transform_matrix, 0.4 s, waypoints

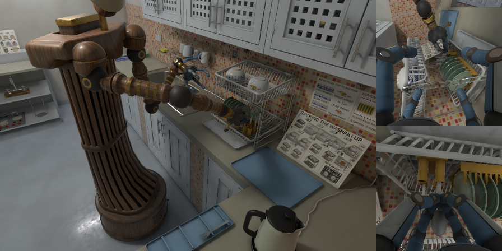R 844 237 144, 50 65 -57, -35 75 56, 3, tips 0 -8 178, 8 2 179, 1 15 179, -13 -2 178. L 498 411 322, 78 -55 -32, -61 -53 -59, 130, tips 0 75 179, 74 0 179, 0 -75 179, -74 0 179. Base. Camera 799 -1179 980, -20 82 -54, 97 24 0
right matrix: -0.794 -0.347 0.499 0.844 0.080 0.755 0.651 0.237 -0.603 0.557 -0.572 0.144; gripper: 0.003; thumb: 0.000 -0.008 0.178; index: 0.008 0.002 0.179; middle: 0.001 0.015 0.179; ring: -0.013 -0.002 0.178
left matrix: -0.157 -0.611 0.775 0.498 -0.653 -0.525 -0.546 0.411 0.741 -0.592 -0.317 0.322; gripper: 0.130; thumb: 0.000 0.075 0.179; index: 0.074 0.000 0.179; middle: 0.000 -0.075 0.179; ring: -0.074 0.000 0.179
base: 0.000 0.000 0.000

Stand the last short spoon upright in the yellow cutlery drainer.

right matrix: -0.800 -0.335 0.498 0.846 0.075 0.768 0.637 0.240 -0.595 0.547 -0.589 0.129; gripper: 0.000; thumb: 0.000 0.005 0.169; index: -0.014 0.000 0.165; middle: 0.000 -0.006 0.166; ring: 0.005 0.000 0.167
left matrix: -0.157 -0.612 0.775 0.498 -0.652 -0.525 -0.547 0.411 0.742 -0.592 -0.316 0.322; index: 0.075 0.000 0.179; ring: -0.075 0.000 0.179
